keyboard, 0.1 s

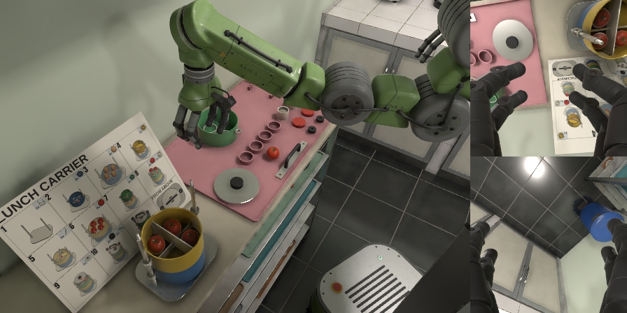R 727 658 1131, 0 100 0, -99 0 -12, 126, tips 18 -74 147, 18 74 147, -18 74 147, -18 -74 147. L -71 549 606, -1 100 -1, -68 -2 -73, 52, tips 19 34 147, 18 -34 147, -18 -34 146, -18 34 147. Base. Camera 859, 0 72 69, 100 0 0

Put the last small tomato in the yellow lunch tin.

L> d8 w9 q4
